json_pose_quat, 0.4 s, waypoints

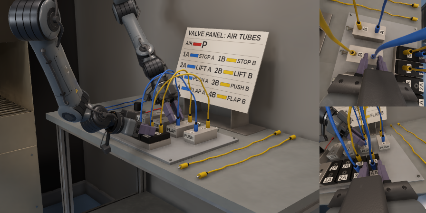R 239 -97 71, 68 64 -35, 68 -73 0, 28. L 328 45 69, 41 -44 -80, -73 -68 0, 28. Base. Camera 355 -1330 472, -6 97 -25, 100 6 -1
{"right": {"position": [0.239, -0.097, 0.071], "rotation": [0.209, -0.766, -0.302, -0.528], "gripper": 0.028}, "left": {"position": [0.328, 0.045, 0.069], "rotation": [0.127, 0.870, -0.378, 0.291], "gripper": 0.028}, "base": [0.000, 0.000, 0.000]}

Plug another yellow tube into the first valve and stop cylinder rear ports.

{"right": {"position": [0.197, -0.135, 0.109], "rotation": [0.198, -0.782, -0.310, -0.504]}, "left": {"position": [0.291, 0.090, 0.166], "rotation": [0.147, 0.839, -0.438, 0.286]}}
